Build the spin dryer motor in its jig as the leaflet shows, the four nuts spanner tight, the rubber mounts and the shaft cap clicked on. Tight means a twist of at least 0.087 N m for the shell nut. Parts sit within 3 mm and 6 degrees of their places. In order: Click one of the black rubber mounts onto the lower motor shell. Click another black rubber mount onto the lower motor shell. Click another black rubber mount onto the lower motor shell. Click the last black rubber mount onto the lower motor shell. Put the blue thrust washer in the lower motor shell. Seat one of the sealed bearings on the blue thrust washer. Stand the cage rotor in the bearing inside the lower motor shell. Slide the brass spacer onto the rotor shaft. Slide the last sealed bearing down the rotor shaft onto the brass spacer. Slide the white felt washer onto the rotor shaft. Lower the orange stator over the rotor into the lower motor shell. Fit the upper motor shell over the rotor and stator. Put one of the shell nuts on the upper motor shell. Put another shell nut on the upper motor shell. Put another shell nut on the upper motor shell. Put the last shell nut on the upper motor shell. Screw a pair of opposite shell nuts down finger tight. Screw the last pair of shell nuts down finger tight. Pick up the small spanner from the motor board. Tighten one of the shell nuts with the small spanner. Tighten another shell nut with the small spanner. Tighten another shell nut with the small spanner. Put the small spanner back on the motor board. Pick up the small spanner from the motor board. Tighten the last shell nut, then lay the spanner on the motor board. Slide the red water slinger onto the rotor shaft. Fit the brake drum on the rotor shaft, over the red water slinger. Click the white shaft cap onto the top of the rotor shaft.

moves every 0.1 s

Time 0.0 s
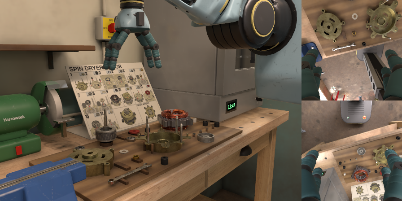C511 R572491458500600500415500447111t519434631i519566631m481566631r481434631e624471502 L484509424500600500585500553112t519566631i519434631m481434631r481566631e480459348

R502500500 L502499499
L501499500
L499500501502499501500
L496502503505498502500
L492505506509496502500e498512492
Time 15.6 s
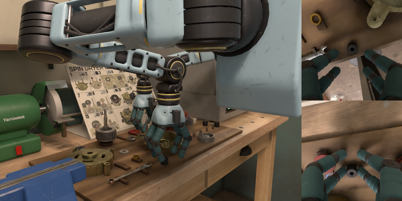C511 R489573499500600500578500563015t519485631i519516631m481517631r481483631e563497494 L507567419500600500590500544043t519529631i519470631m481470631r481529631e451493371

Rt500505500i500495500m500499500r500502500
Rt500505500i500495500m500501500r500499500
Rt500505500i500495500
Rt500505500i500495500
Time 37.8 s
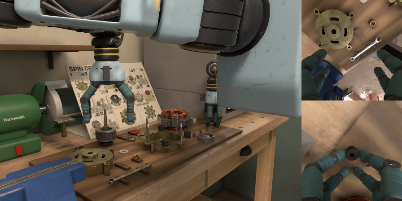C511 R558573516500600500498500400019t519482631i519518631m481509631r481489631e627492494 L470540410500600500599500511087t518552631i519449631m481449631r481551631e447482337

R500498499m500495500r500505500
R499492498r500505500
R496484496t500501500i500498500m500497499r500502499
R489474490t500505498i500491497m500492495r500508496
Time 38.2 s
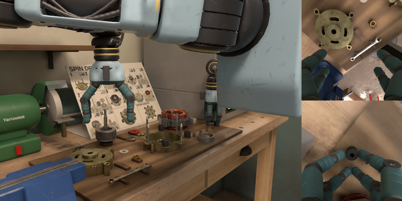C511 R557571515500600500498500400019t519483631i519518631m481506632r481492632e627492494 L470540410500600500599500511087t518552631i519449631m481449631r481551631e447482337

R479468483500499499500t500509497i500486495m500486492r500513493e489492506 Le500500500
R467466474500498499500t500510496i500484494m500484491r500515492
R458469467499497499500m500485492
R452473463499497500500
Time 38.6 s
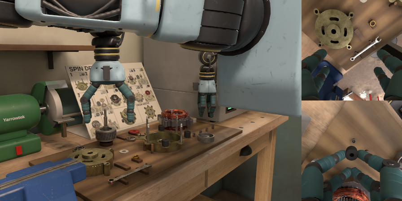C511 R548560508500600501499501400015t519484630i519516630m481505630r481494630e622489497 L470539410500600500599500511087t518552631i519449631m481449631r481551631e447482337

R449477461500496500500
R448482459500496500500e449493513 Le500499500
R447486458500496501500t500507498i500488496m500487494r500512494
R447489458499497501500t500506498i500490496m500489495r500510495
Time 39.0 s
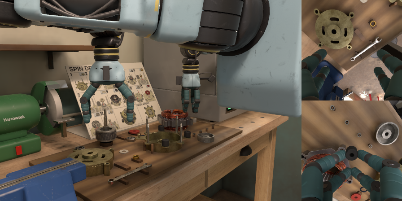C511 R530553495501600501504501400015t519484630i519516630m481505630r481494630e605487501 L470540410500600500599500511087t518552631i519449631m481449631r481551631e447481337

R446490458499497501500t500507498i500488496m500487494r500512494
R446491458500497501500t500509497i500486494m500486492r500514493
R446491458500496501500i500485494m500485492
R446492458500496501500e436496487
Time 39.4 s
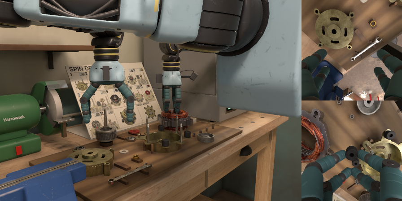C511 R511550480501600500508500400015t519484630i519516630m481504630r481493630e584486501 L470540410500600500599500511087t518552631i519449631m481449631r481551631e447481337

R446494458500496501500
R447500459500497501500
R448507460500497501500
R454518464500497501500
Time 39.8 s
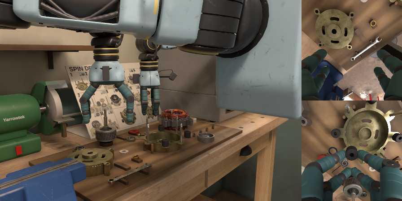C511 R492550466501600500512500401015t519484630i519516630m481504630r481493630e562486494 L470540410500600500599500511087t518552631i519449631m481449631r481551631e447482337

R462527470
R475531480500498501500
R486529489
R495520496
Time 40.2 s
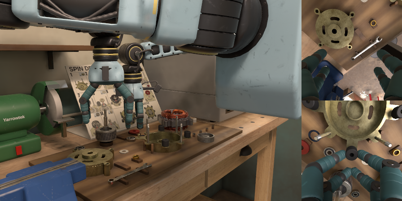C511 R481559457502600500515500401015t519484630i519516630m481504630r481493630e551491486 L469540410500600500599500511087t518552631i519449631m481449631r481551631e447482337

hold
Rt500507498i500488496m500488494r500512494
R501500500t500504499i500493498m500492497r500507497
R501500500500500501500t500503499i500494498m500494497r500506497
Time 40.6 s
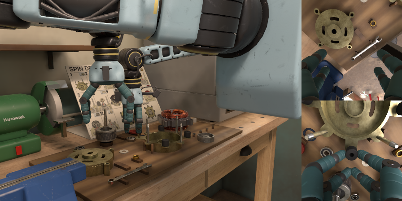C511 R481562457501600500515500401016t519484630i519516631m481505631r481493630e550493485 L470540410500600500599500511087t518552631i519449631m481449631r481551631e447482337

Ri500494498
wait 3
R502499501
R503500501
hold
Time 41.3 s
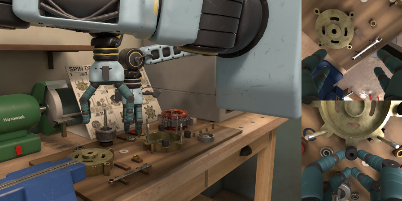C511 R481562457500600500515500401016t519484630i519516631m481505631r481493630e551493486 L470540410500600500599499511087t518552631i519449631m481449631r481551631e447482337

R502500501
hold
hold
hold
R501499500499500499500
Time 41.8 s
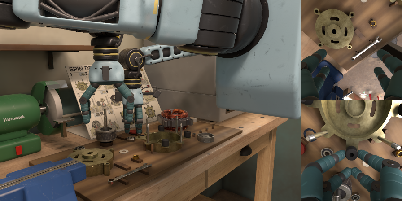C511 R481562458500600500515500401016t519484630i519516631m481505631r481493630e551493486 L470540410500600500599499511087t518552631i519449631m481449631r481551631e447482337

R500500500499500496500
R499501500499500495500
R500504499499500496500
R501505499
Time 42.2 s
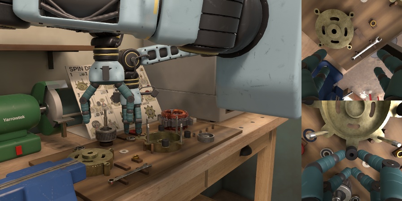C511 R480563458505600499515498401016t519484630i519516631m481505631r481493630e549493484 L469540410500600500599500511087t518552631i519449631m481449631r481551631e447482337

R502506499
R501506500
R501507500
R501507500
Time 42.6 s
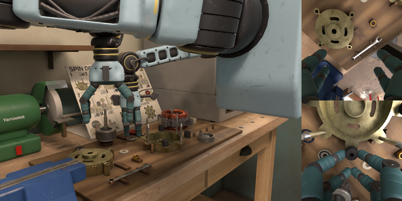C511 R481565458505600499515498401016t519484630i519516631m481505631r481493630e548495484 L470540410500600500599500511087t518552631i519449631m481449631r481551631e447482337

R501506500
R501506500
R502507500t500504499i500493498m500493497r500507497
R502507500t500505499i500492497m500491496r500509496
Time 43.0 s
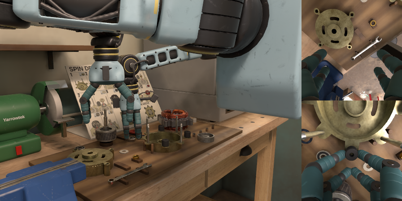C511 R480567458505600499515498401015t519484630i519516630m481505631r481493630e548496483 L470540410500600500599500511087t518552631i519449631m481449631r481551631e447482337

R502505500t500506498i500490496m500489495r500510495
Rt500507498i500489496m500488494r500512495
Rt500508497i500488495m500487493r500513493 L502499500
Rt500509497i500486495m500485492r500515493
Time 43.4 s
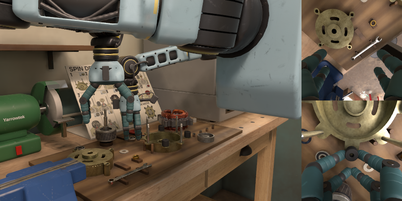C511 R480568458505600499515498401014t519485630i519515630m481504630r481493630e548496483 L470540410500600500599499511087t518552631i519449631m481449631r481551631e447482337

hold
Rt500505498i500492497m500492496r500508496 L500501502500501501500
R502501500501500500500t500501500i500499500m500499500r500501500 L496504507500502501500
R502498500502500501500t500498500i500502500m500502500r500498500 L489509514499504501500
R502491500t500496500i500504500m500504500r500496500 L480514523499506500500
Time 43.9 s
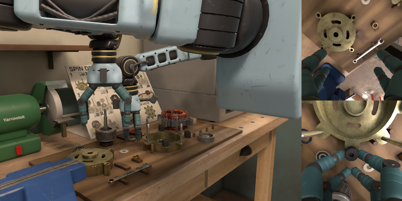C511 R480567457505600500515500401017t519483630i519517630m481506631r481491631e548496483 L467542413500600500600500508087t518552631i519449631m481449631r481551631e447482339

R504480504501501501500t500492500i500508500m500511500r500489500 L473520531500509500500
R507465509500503501500t500492501i500508501m500515500r500488500 L467524538501511501500
R511456518500505501500t500497501i500504501r500490500 L464527542501513501500e500510536
R517454529500508501500t500501501i500500501r500494500 L462528544501513501500
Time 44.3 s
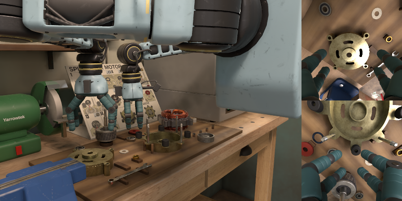C511 R482556461504600501511500401031t519476631i519524631m481520631r481480631e551491486 L455550426501600499600499495087t518552631i519449631m481449631r481551631e447485349

R521462539500511502500 L462528543501513501500
R525478545500513502500 L463528542501513501500
R525498545499513502500 L467524537501511501500
R521519538499512502500 L473519530502509502500
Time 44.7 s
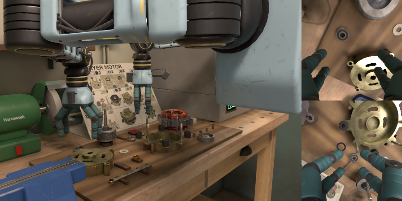C511 R490550476501600500496500400028t519478631i519522631m481521631r481478631e562485494 L443559440501600498598499481087t518552631i519449631m481449631r481551631e449490364

R516531529500509501500 L482513520502506502500
R511534518 L490506510
R507528509501503500500 L496502503501502501500
R504516503
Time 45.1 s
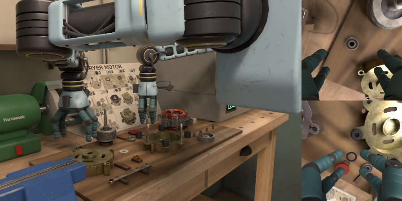C511 R493560483500600500490500401028t519478631i519522631m481522631r481478631e567490496 L439562444500600500597500477087t518552631i519449631m481449631r481551631e451492369

hold
R501501500
hold
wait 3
R500499498 L502499500
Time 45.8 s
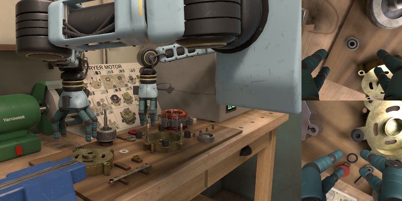C511 R493561483500600500489500401028t519478631i519522631m481522631r481478631e567491496 L439562444500600500597500476087t518552631i519449631m481449631r481551631e451492369

hold
hold
hold
R501505500t500505500i500495500m500496500r500504500
R501511500
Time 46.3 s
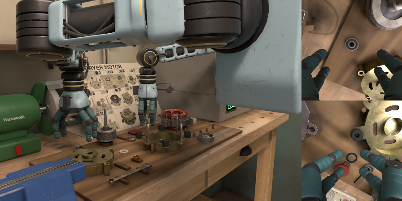C511 R493562483500600500489500401026t519479631i519521631m481521631r481479631e567491496 L439562444500600500597500476087t518552631i519449631m481449631r481551631e451492369

R501515499i500495500m500496500r500504500
R500516499t500503499i500496499m500496499r500504499
R500515499t500506498i500491497m500491497r500509497
R500514499t500502499i500497499m500498499r500502499
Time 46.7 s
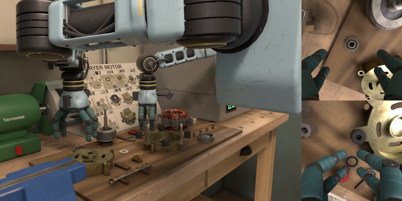C511 R493567483500600500489500401014t519485630i519515630m481515630r481485630e566494495 L439562444500600500597500476087t518552631i519449631m481449631r481551631e451492369

R501512499t500499501i500502501m500501501r500499501
R501511499500500501500 L501499499
R501510500i500503501
R501509500
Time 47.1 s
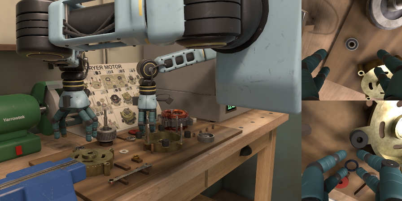C511 R493571483500600500489500401016t519484631i519516631m481516631r481484631e566496495 L439562444500600500597500476087t518552631i519449631m481449631r481551631e451492369

R501508499
R501506499
hold
hold
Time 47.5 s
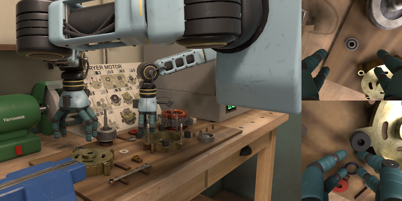C511 R493573483500600500489500401016t519484631i519516631m481516631r481484631e566497495 L439562444500600500597500476087t518552631i519449631m481449631r481551631e451492369

hold
Rt500505500i500495500m500496500r500504500
R501500500
R501501499500500499500t500505500m500495500r500504500
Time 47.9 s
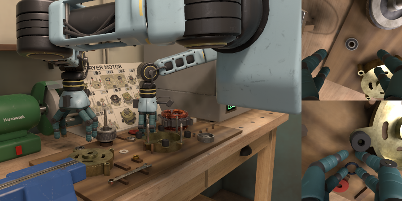C511 R493573483500600500489500401008t519488631i519513631m481514631r481485631e566497495 L439562444500600500597500476087t518552631i519449631m481449631r481551631e451492369

Rt500505500i500495500m500501500r500499500
R501502499t500505500i500495500
Rt500505500i500495500m500501500
Rt500505500i500495500
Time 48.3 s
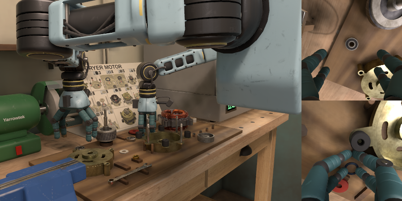C511 R493573483500600500489500401000t519493631i519508631m481514631r481485631e565497494 L439562444500600500597500476087t518552631i519449631m481449631r481551631e451492369

Rt500502499i500498499m500498499r500502499
Rt500505497i500492496m500492497r500509497
Rt500509495i500487493m500486495r500514495
R501501500t500509495i500485492m500484493r500516493
R501501500499500500500i500486493m500484494
R501499500
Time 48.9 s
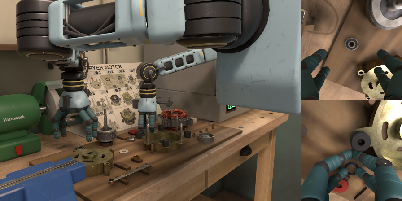C511 R493574483500600500489500401000t519495630i519506630m481514631r481485631e565497494 L439562444500600500597500476087t518552631i519449631m481449631r481551631e451492369

hold
hold
R501493499m500484493
R501486499501500500500t500506497i500490495m500488495r500512495
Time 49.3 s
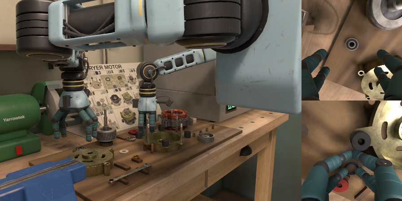C511 R493572483500600499489499401000t519495630i519506630m481514631r481485631e565497495 L439562444500600500597500476087t518552631i519449631m481449631r481551631e451492369

R502473498t500500499i500499499m500496499r500505499
R504463496t500499500
R507453490500501500500
R511449485500502500500t500501500
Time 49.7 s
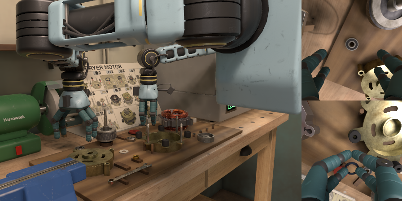C511 R494560481500600500489500401000t519493630i519507630m481515631r481486631e567492496 L439562444500600500597500476087t518552631i519449631m481449631r481551631e451492369

R515453479500503500500m500495498
R518462475500503500500
R522478469500503499500
R525495465499504499500t500502499
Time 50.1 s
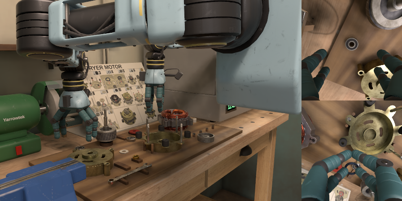C511 R500548472499600501485501401000t519493630i519507630m481514631r481485631e572486498 L439562444500600500597500476087t518552631i519449631m481449631r481551631e451492369

R527514463499505499500i500497499
R527528463499505499500
R523538468t500502500
R517541475500502500500e496515498
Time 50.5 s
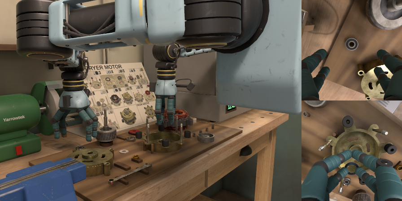C511 R508558461500600500480500402000t519494630i519507630m481514631r481486631e574489499 L439562444500600500597500476087t518552631i519449631m481449631r481551631e451492369

R510538485500502500500
R506531493t500502499
R503519498
hold
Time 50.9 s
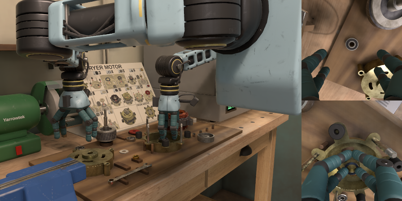C511 R510568458500600500478500402000t519494630i519507630m481514631r481486631e572493498 L439562444500600500597500476087t518552631i519449631m481449631r481551631e451492369

R501501499
hold
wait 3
R500501499
R500503499499500500500
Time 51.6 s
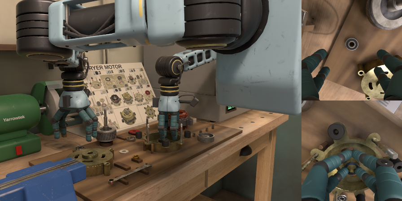C511 R510568458500600500478500402000t519494630i519507630m481514631r481486631e572494498 L439562444500600500597500476087t518552631i519449631m481449631r481551631e451492369

R501504499
R501504499
R501503499
hold
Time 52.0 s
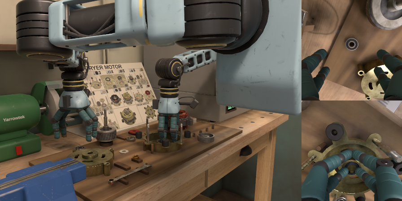C511 R510569458500600499478499402000t519494630i519507630m481514631r481486631e572494498 L439562444500600500597500476087t518552631i519449631m481449631r481551631e451492369

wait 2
Lt500501500i500499500m500499500r500501500
Lt500504500i500496500m500495500r500505500
Lt500509501i500490501m500490501r500510501
Lt500510501i500487501m500487500r500513500
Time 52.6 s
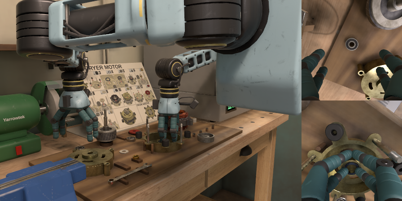C511 R510569458500600499478499402000t519494630i519507630m481514631r481486631e572495498 L439562444500600500597500476099t518558632i519443632m481443632r481558632e451492369

Lt500510500i500489500m500489500
Lm500493499r500506499
hold
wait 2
R501499499t500501500i500498499m500497499r500503499 L501502499499500500500t500488500i500512500m500512500r500488500
